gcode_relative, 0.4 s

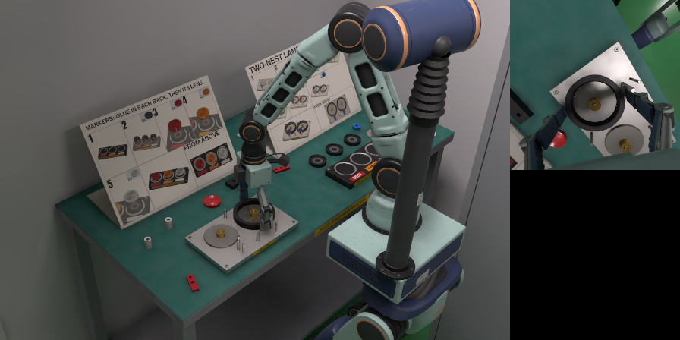R 351 172 913, -1 0 -100, -94 33 1, 125. Base. Camera -610 1094 2055, 58 -56 -60, -69 -72 1

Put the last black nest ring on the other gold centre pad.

G91 G1 X18.9 Y-19.4 Z21.7 A4.3 B-1.4 C-2.7 S125.4
